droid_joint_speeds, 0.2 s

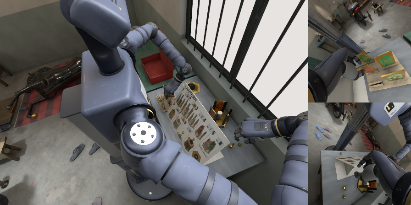R joints 74 54 -77 91 120 -98 -104, 440 -246 1124, -2 7 -100, -79 61 6, 7, tips 15 31 125, 16 62 125, 6 43 74, -10 40 66, -21 39 60. L joints 72 50 -115 101 108 -75 -126, 301 250 925, -7 -1 -100, 98 18 -7, 9, tips 15 -30 124, 15 -64 126, 7 -43 75, -10 -40 66, -21 -39 59. Torso joints 873. Base. Camera 107 -386 1733, 7 60 -79, 95 -29 -14

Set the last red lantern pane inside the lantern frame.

[0.00, 0.00, 0.00, 0.00, 0.00, 0.00, 0.00, 0.93, 0.000, 0.000, 0.000, 0.000, 0.000, 0.000, 0.000, 0.000, 0.000, 0.000, 0.000, 0.000, 0.000, 0.000, 0.000, -0.02, -0.02, 0.00, -0.04, 0.00, 0.01, -0.02, 0.97, 0.000, 0.000, 0.000, 0.000, 0.005, 0.000, 0.000, 0.000, 0.000, 0.000, 0.000, 0.000, 0.000, 0.000, 0.000, 0.000, 0.000, 0.000, 0.00]
